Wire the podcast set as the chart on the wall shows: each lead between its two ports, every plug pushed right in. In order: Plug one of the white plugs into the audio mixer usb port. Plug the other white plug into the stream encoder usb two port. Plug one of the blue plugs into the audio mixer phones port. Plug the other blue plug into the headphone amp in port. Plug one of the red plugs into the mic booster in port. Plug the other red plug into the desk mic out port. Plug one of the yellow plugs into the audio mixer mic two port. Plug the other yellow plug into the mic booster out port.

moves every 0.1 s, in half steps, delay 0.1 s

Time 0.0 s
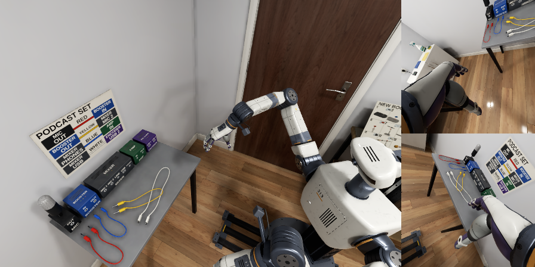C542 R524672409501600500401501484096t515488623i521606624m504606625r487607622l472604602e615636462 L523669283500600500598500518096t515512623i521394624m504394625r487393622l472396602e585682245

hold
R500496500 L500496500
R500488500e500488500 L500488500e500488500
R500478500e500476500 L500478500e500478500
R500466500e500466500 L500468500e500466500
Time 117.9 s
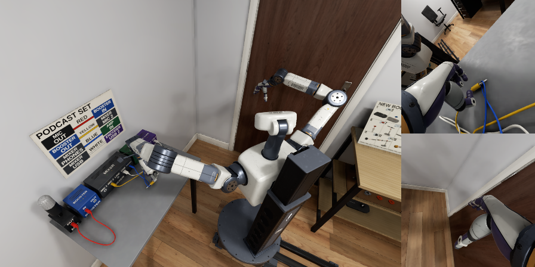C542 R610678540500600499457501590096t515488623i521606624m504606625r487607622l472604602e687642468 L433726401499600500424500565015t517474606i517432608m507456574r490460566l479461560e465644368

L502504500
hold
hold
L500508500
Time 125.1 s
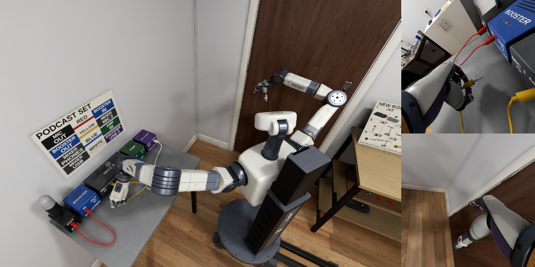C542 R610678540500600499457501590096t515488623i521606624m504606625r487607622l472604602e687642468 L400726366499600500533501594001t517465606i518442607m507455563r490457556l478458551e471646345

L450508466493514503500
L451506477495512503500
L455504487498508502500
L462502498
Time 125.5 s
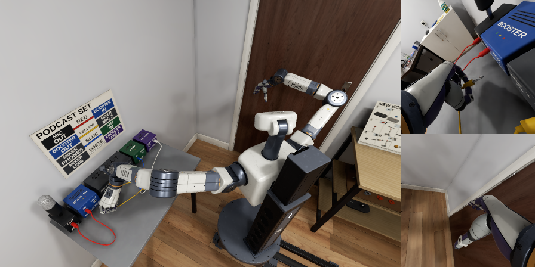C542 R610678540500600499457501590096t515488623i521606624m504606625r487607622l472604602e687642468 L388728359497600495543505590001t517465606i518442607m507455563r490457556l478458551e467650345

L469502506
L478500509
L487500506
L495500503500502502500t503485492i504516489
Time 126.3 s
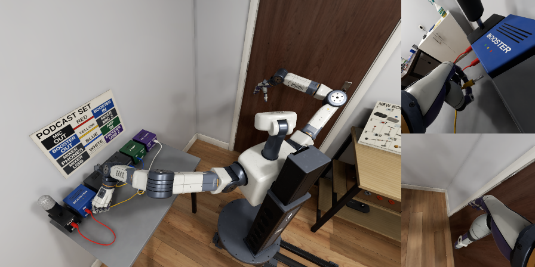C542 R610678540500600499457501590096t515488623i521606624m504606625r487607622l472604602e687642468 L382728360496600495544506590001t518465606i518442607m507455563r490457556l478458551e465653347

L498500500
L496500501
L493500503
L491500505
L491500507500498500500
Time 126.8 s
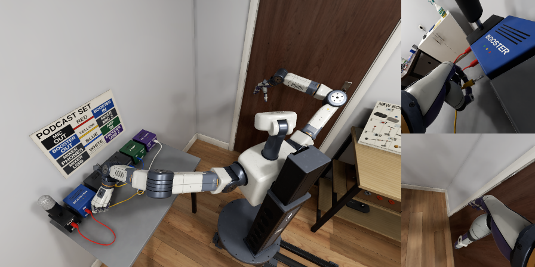C542 R610678540500600499457501590096t515488623i521606624m504606625r487607622l472604602e687642468 L381728361496600495544506590001t518465606i518442607m507455563r490457556l478458551e464654347

L489500504
L489500504
L491500505
L491502505
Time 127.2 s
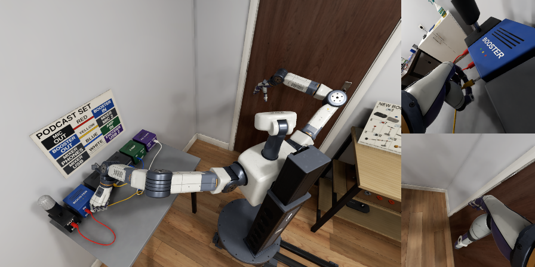C542 R610678540500600499457501590096t515488623i521606624m504606625r487607622l472604602e687642468 L379728362496600495543506590001t518465606i518442607m507455563r490457556l478458551e462656349

L491502505
L491500505
L493498503
hold
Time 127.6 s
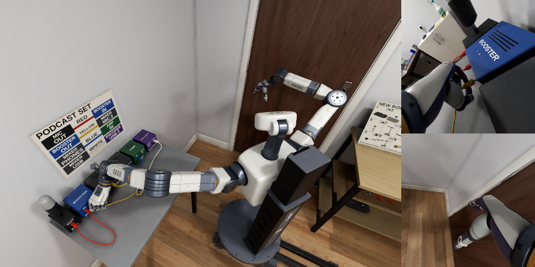C542 R610678540500600499457501590096t515488623i521606624m504606625r487607622l472604602e687642468 L377728363496600495543506590001t518465606i518442607m507455563r490457556l478458551e461657350

hold
L491500505
L484500510
L478500513
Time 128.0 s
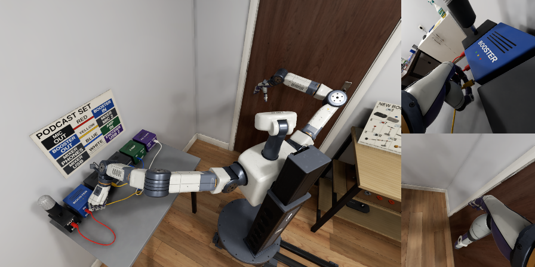C542 R610678540500600499457501590096t515488623i521606624m504606625r487607622l472604602e687642468 L376728363496600495543506590001t517465606i518442607m507455563r490457556l478458551e460658351

L476500515
L476500513
L478500513500502500500
L480500511
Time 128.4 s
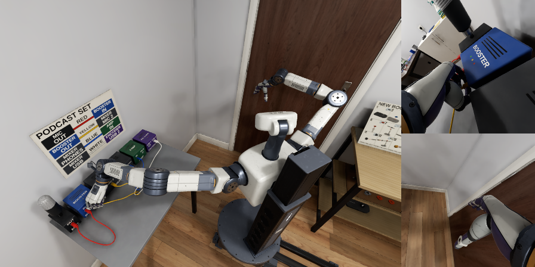C542 R610678540500600499457501590096t515488623i521606624m504606625r487607622l472604602e687642468 L372728365496600495543506590001t516465606i518442607m507455563r490457556l478458551e458661354

L482498510
hold
Lt505484491i504515491
L493500505
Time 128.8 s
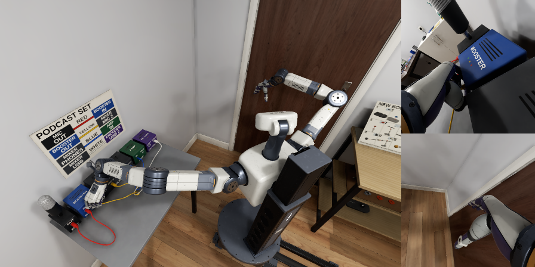C542 R610678539500600499457501590096t515488623i521606624m504606625r487607622l472604602e687642468 L371728366497600495543506590001t514465606i518442607m507455563r490457556l478458551e457662356

L498500502
L502500498
L506500499
L504500499
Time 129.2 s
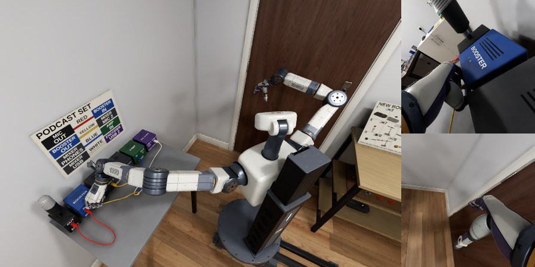C542 R610678540500600499457501590096t515488623i521606624m504606625r487607622l472604602e687642468 L371728365496600495543506590001t516465606i518442607m507455563r490457556l478458551e458661355

hold
hold
L500500500t501492496i501508496
L500498502t499500500i500501500
L500490500t500502500i500498500
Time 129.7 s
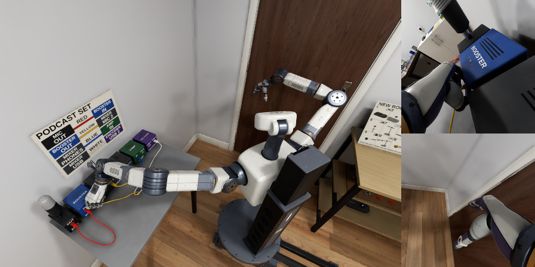C542 R610678540500600499457501590096t515488623i521606624m504606625r487607622l472604602e687642468 L371728365497600495544506590002t516466606i518442607m507455563r490457556l478458551e458661354

L502480498t500504500i499497499
L511462494t500505501i499497499
L522452491t500503500i499496500m500500501r500501501l500500501
L524458489t501501500m500501505r500502504l501502503
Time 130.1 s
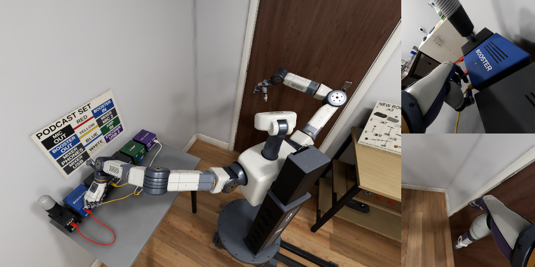C542 R610678540500600499457501590096t515488623i521606624m504606625r487607622l472604602e687642468 L373723365496600495543506590009t516471607i518438607m507455563r490457556l478458551e459658354

L518472490m500502507r500501503l501503504
L509488493t501500500i500499501m500501507r500502506l500501504
Lm499500506r500501504l500501503
Lr500500504
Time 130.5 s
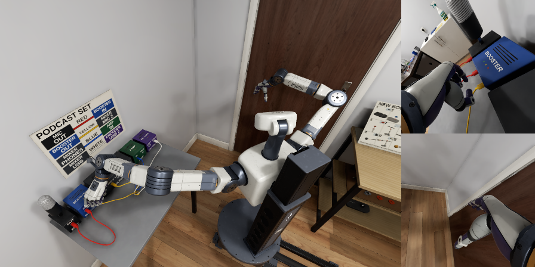C542 R610678540500600499457501590096t515488623i521606624m504606625r487607622l472604602e687642468 L376717363496600495544506590010t517471606i518435608m507457571r490459561l478460556e463654350

L500500500r500500502l501500502
L502498500t500506500i499494500r500500502
L504492499t498515505i497483505m500500501r500500502l500500502
L508482497t498517513i497476516r500500502
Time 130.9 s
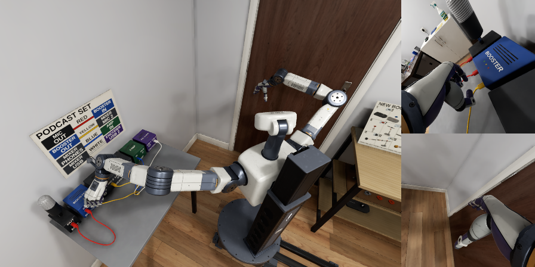C542 R610678540500600499457501590096t515488623i521606624m504606625r487607622l472604602e687642468 L377717363497600495544506590016t517475607i517431608m506457574r490459565l479461558e463653350

L519466493t499524516i499470515
L532452491t499527510
L546444487t501520504
L559442484t500509500i500496499
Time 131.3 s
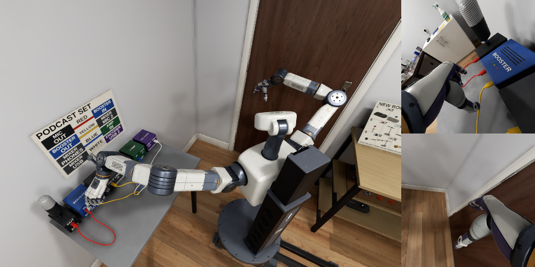C542 R610678540500600499457501590096t515488623i521606624m504606625r487607622l472604602e687642468 L382709361496600495544506590064t515506624i515398625m506457574r490459566l478461559e467649348

L571446486t500503499
L577450487
L575456487e557476458
L567460486e546496450
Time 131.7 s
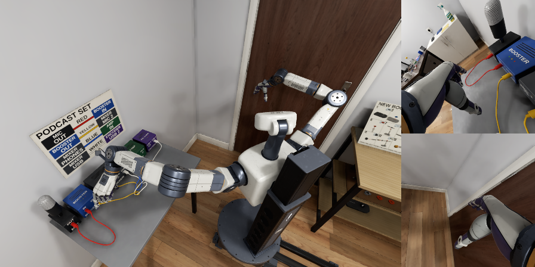C542 R610678540500600499457501590096t515488623i521606624m504606625r487607622l472604602e687642468 L397698358496600495544507590070t515511623i515395624m506457574r490459566l478461559e479639340

L546472489e530502462
L527484494
L512494500
L504498501
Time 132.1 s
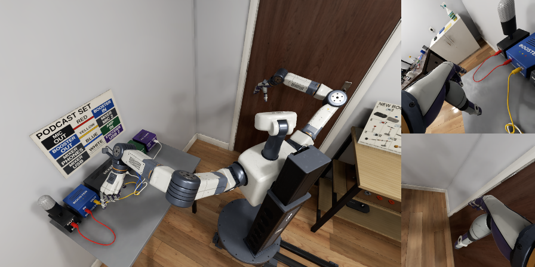C542 R610678540500600499457501590096t515488623i521606624m504606625r487607622l472604602e687642468 L406692356496600495544506590071t515512623i515395624m506457574r490459566l478461559e487638332

hold
hold
hold
hold
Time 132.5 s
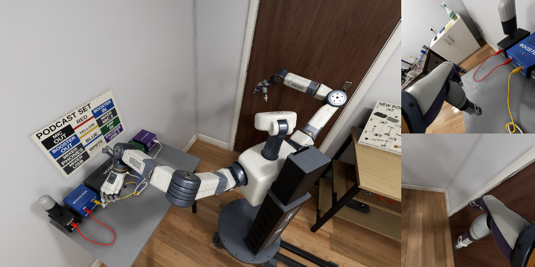C542 R610678540500600499457501590096t515488623i521606624m504606625r487607622l472604602e687642468 L406692356496600495544506590071t515512623i515395624m506457574r490459566l478461559e488638332

hold
hold
hold
hold
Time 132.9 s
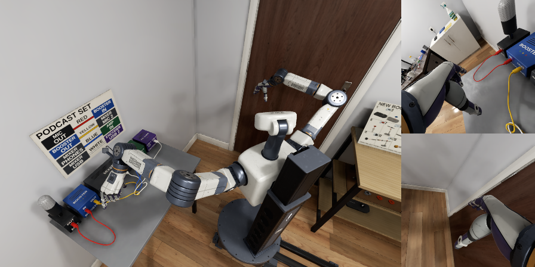C542 R610678540500600499457501590096t515488623i521606624m504606625r487607622l472604602e687642468 L406692356497600495544506590071t515512623i515395624m506457574r490459566l478461559e488638332

hold
hold
hold
hold
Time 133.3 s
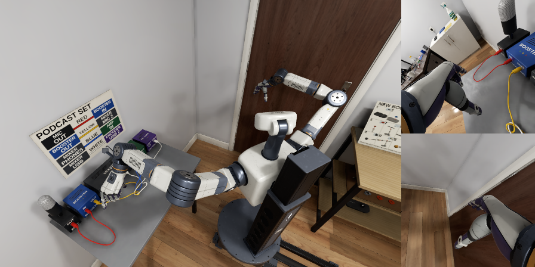C542 R610678540500600499457501590096t515488623i521606624m504606625r487607622l472604602e687642468 L406692356497600495544506590071t515512623i515395624m506457574r490459566l478461559e488638332

done
